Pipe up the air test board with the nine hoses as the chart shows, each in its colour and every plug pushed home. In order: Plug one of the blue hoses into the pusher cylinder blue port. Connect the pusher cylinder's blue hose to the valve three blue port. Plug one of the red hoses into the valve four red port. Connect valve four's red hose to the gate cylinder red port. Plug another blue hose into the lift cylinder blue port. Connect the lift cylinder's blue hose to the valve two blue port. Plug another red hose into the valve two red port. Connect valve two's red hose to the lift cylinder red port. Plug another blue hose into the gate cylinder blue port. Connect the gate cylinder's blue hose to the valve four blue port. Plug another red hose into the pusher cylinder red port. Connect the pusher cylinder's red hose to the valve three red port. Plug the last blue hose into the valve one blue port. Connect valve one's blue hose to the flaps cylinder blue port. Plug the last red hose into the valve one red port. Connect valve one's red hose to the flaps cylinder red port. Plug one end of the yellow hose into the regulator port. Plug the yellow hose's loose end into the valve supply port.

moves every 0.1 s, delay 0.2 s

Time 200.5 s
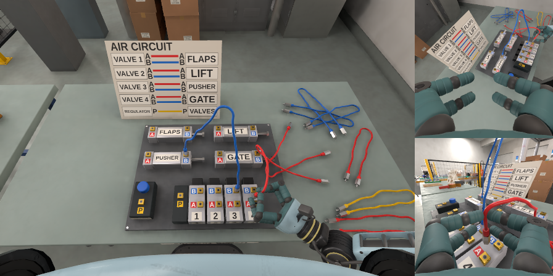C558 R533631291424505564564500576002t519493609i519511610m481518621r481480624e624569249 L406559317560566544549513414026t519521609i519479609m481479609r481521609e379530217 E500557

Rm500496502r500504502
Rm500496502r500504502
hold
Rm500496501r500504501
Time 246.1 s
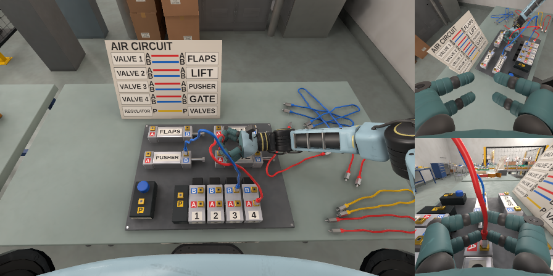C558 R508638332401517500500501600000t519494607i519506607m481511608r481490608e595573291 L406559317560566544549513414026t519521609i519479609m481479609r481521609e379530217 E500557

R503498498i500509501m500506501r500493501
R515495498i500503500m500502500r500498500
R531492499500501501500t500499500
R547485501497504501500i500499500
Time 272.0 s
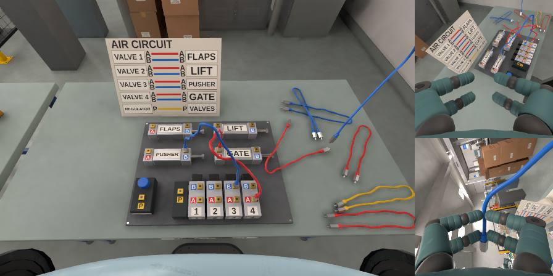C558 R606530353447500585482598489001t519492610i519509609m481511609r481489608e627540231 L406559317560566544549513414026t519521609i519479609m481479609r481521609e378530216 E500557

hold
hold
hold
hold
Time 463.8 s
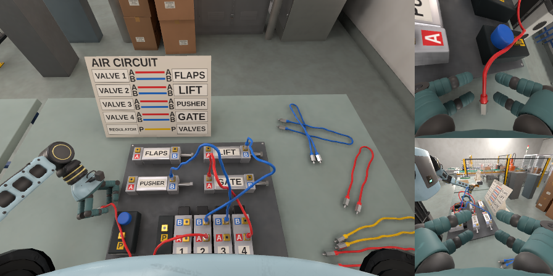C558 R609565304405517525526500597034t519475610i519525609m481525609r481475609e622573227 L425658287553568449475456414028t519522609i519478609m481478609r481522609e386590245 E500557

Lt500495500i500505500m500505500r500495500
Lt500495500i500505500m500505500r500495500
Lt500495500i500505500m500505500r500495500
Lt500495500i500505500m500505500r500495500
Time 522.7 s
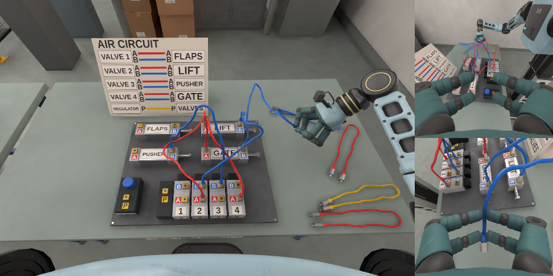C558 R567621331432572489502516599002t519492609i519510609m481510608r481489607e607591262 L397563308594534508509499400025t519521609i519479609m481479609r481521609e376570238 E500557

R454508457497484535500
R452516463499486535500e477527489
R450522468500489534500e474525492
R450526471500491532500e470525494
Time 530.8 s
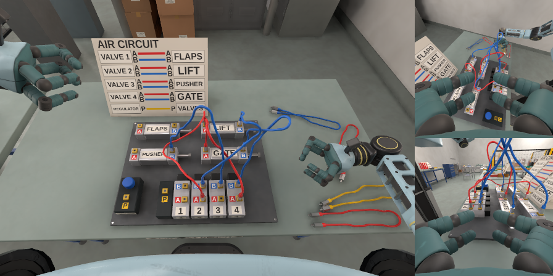C558 R570626311401516495495501600026t519479609i519521609m481521609r481479609e607598242 L445563324585550516526488404025t519521609i519479609m481479609r481521609e374563247 E500557

R550457500500511498500 L566500500495494507500e517529551
R552450500499511497500 L574499499496492508500e525527561
R552446500499510498500 L577499497499490508500
R549442500499510498500 L576499496503486507500
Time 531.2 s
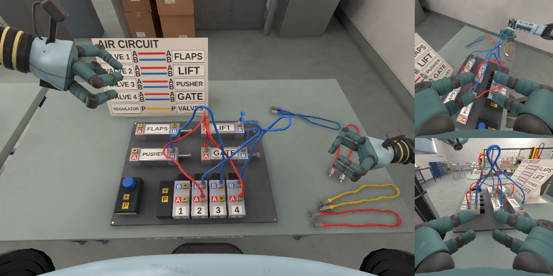C558 R586614311402520507507501600026t519479609i519521609m481521609r481479609e614590237 L464564325580557518533484407025t519521609i519479609m481479609r481521609e376563257 E500557

R546440500500509498500 L573499494507484505500
R543438501500508498500 L564499488512483502500
R540438501500507498500 L552497484515485499500
R535441498500505498500 L531496486512490498500
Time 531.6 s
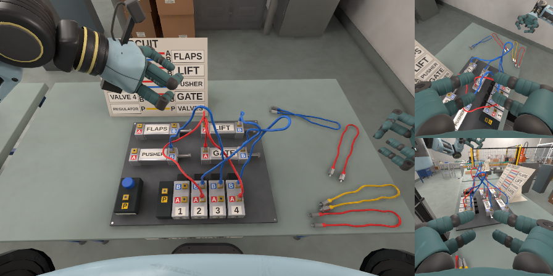C558 R603594312405523519520501598026t519479609i519521609m481521609r481479609e619581233 L489564324570564532548490413025t519521609i519479609m481479609r481521609e387568278 E500557

R528450495501503498500e509476506 L514497491
R516467495
L499500498501500499500
hold
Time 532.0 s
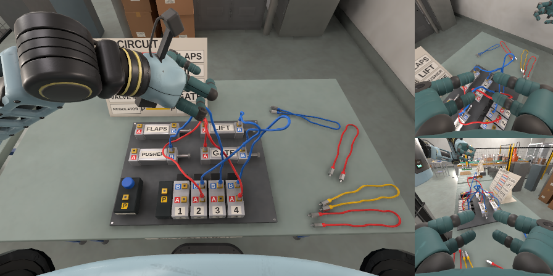C558 R615576311407526524525500597026t519479609i519521609m481521609r481479609e623572235 L500563320567558547557500418025t519521609i519479609m481479609r481521609e396568287 E500557

hold
hold
hold
hold
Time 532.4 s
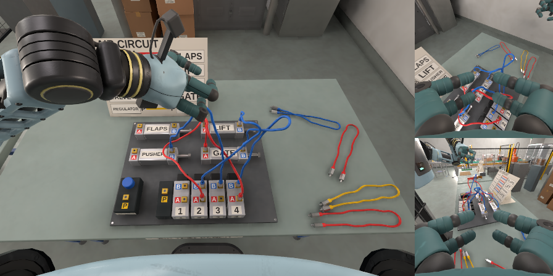C558 R616573311407526524525500597026t519479609i519521609m481521609r481479609e624570236 L500563320567558547557500418025t519521609i519479609m481479609r481521609e396568287 E500557

R497499498 L497500499
R496499498 L496500499
hold
hold
hold
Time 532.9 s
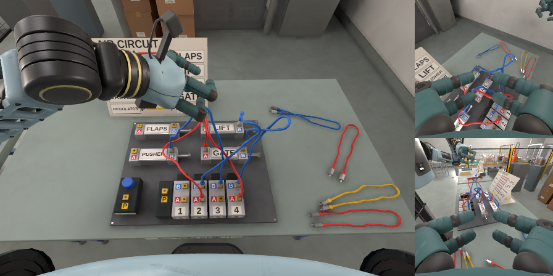C558 R616573311406526524525500597026t519479609i519521609m481521609r481479609e624570235 L499563320567557547557500418025t519521609i519479609m481479609r481521609e396568287 E500557

hold
B500499500
B499494500
B499488500
B498481500
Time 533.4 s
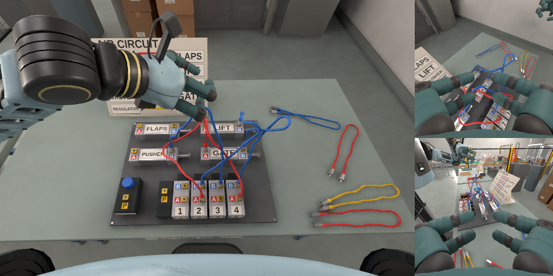C558 R616573311406526524525500597026t519479609i519521609m481521609r481479609e624571235 L499563320567557547557500418025t519521609i519479609m481479609r481521609e396568286 E500557

B498474500
B497467500
B497462500
B496457500
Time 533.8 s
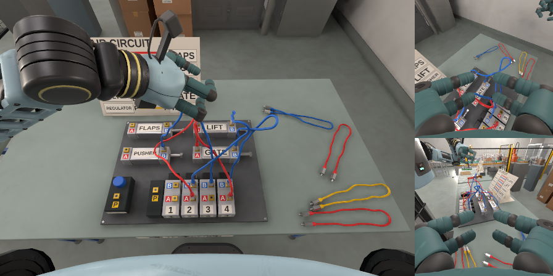C558 R616573311407526524525500597026t519479609i519521609m481521609r481479609e623571236 L499563320567557547557500418025t519521609i519479609m481479609r481521609e395568287 E500557

B496452500
B495448500
B495444500
B495441500
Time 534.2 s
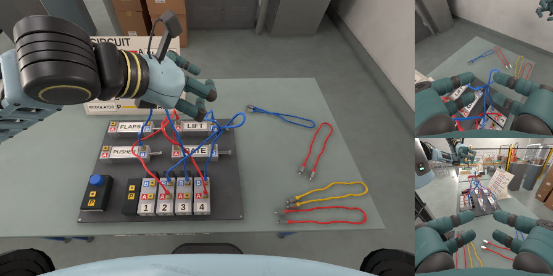C558 R616573311407526524525500597026t519479609i519521609m481521609r481479609e621571236 L499563320567557547557500418025t519521609i519479609m481479609r481521609e393568287 E500557

B495440500
B494439500
B494438500
B494438500
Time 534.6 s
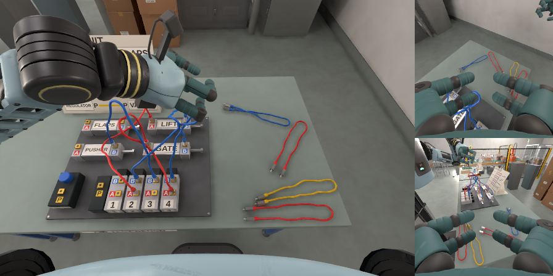C558 R616573311406526524525500597026t519479609i519521609m481521609r481479609e620571236 L499563320567558547557500418025t519521609i519479609m481479609r481521609e392568287 E500557

B495439500
B495442500
B495445500
B495448500
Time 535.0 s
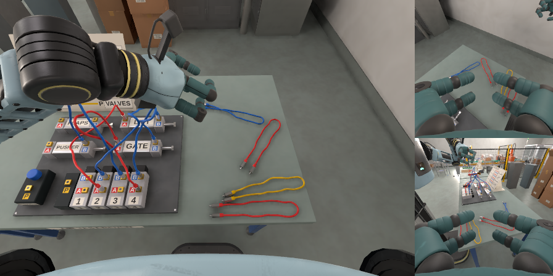C558 R616573311406526524525500597026t519479609i519521609m481521609r481479609e620571236 L499563320567557547557500418025t519521609i519479609m481479609r481521609e392568287 E500557

R497498498 B496452500
B496456500
B496462500
B497468500
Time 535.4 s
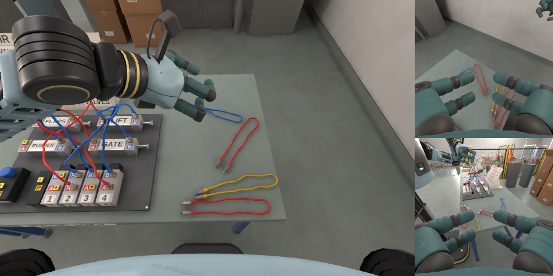C558 R616573311406526524525500597026t519479609i519521609m481521609r481479609e621571236 L499563320567558547557500418025t519521609i519479609m481479609r481521609e392568287 E500557

B498474500
B499480501
B499487500
hold
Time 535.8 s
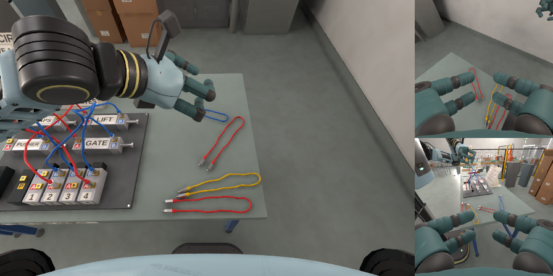C558 R615573311406525524525500597026t519479609i519521609m481521609r481479609e622571236 L499563320567558547557500418025t519521609i519479609m481479609r481521609e393568286 E500557

hold
hold
hold
hold
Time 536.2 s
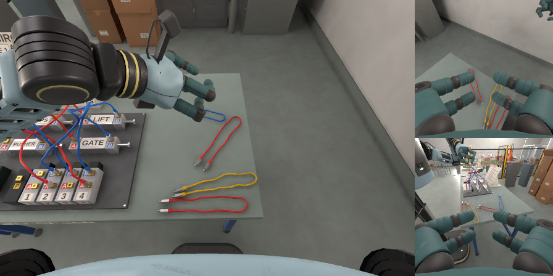C558 R615573311406526524525500597026t519479609i519521609m481521609r481479609e623571235 L499563320567557547557500418025t519521609i519479609m481479609r481521609e395568286 E500557

hold
hold
hold
hold
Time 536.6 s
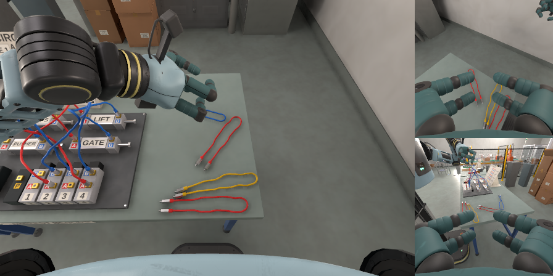C558 R616573311406525524525500597026t519479609i519521609m481521609r481479609e623571235 L499563320567558547557500418025t519521609i519479609m481479609r481521609e395568287 E500557

L500513506493500504500
L502528513485499508500
L502546517479498513500
L501558516477498517500
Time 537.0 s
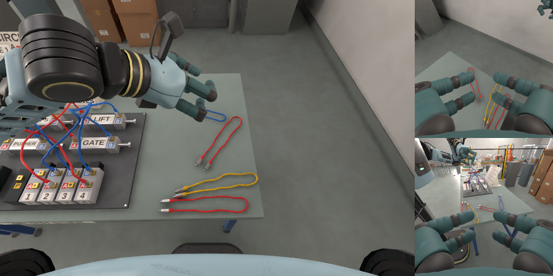C558 R616573311406526524525500597026t519479609i519521609m481521609r481479609e624571236 L500566322566561545557498418025t519521609i519479609m481479609r481521609e396569287 E500557

L499565514478497518500
L498567514482496518500
L498568514485494517500
L498569514488493516500
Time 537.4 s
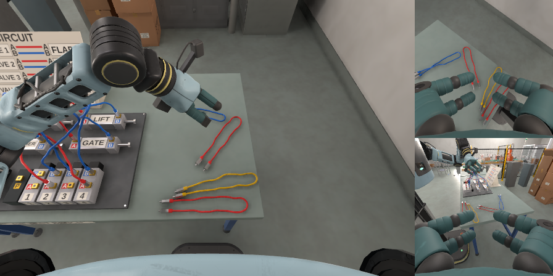C558 R616573311407526525525500597026t519479609i519521609m481521609r481479609e623571235 L500586327551582527561488422025t519521609i519479609m481479609r481521609e403571292 E500557

L498569513490492515500e523512507
L498570511491492515500e524512506
L497570509492491515500
L497570508493491515500
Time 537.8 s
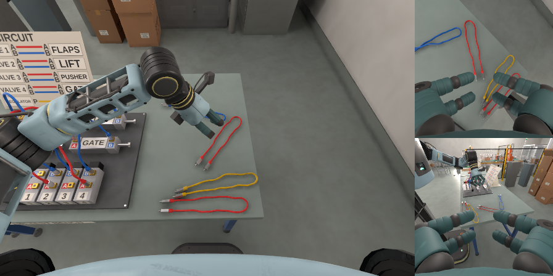C558 R616573311407526525525500597026t519479609i519521609m481521609r481479609e624571235 L499611332532593517569489429025t519521609i519479609m481479609r481521609e411576294 E500557

L497570506494491514500
L497568505495492513500
L497559503497494510500
L497546501499496506500e518511499
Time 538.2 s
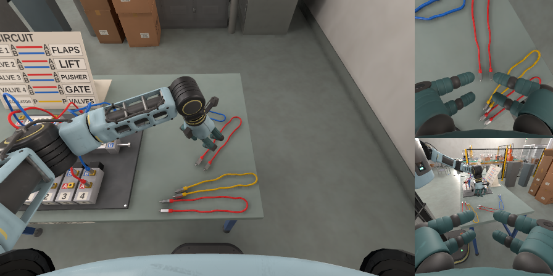C558 R616574311407526525525500597026t519479609i519521609m481521609r481479609e623571235 L498636335514599510577495437025t519521609i519479609m481479609r481521609e421581295 E500557

L498528500
hold
hold
hold
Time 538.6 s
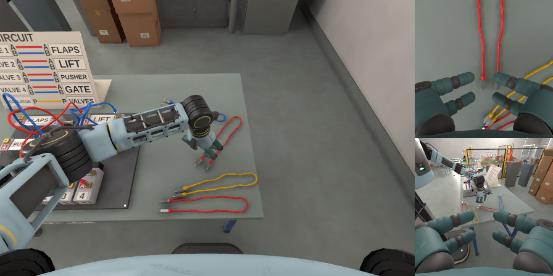C558 R616573311406526524525500597026t519479609i519521609m481521609r481479609e623571235 L498650336506600508580500440025t519521609i519479609m481479609r481521609e427586295 E500557

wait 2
L499500500
hold
L500499500
L500499500
hold
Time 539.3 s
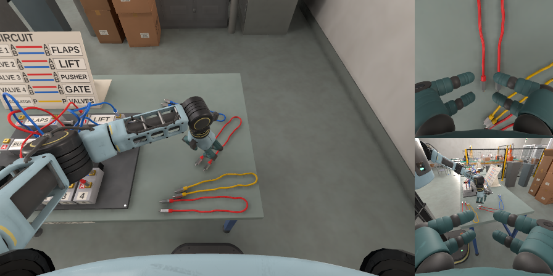C558 R616573311406526524525500597026t519479609i519521609m481521609r481479609e623571235 L498651336506599508580500441025t519521609i519479609m481479609r481521609e427586295 E500557

hold
hold
L499507500500499501500
L498515501499499501500
L498521502499498501500
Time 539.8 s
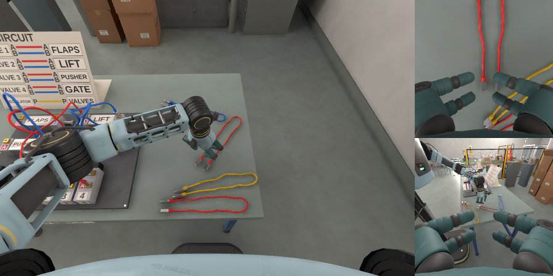C558 R616573311406526524525500597026t519479609i519521609m481521609r481479609e623571235 L498651336506599508580500441025t519521609i519479609m481479609r481521609e428586295 E500557

L498522503
L498521502
L499520501
L499517500500500500500
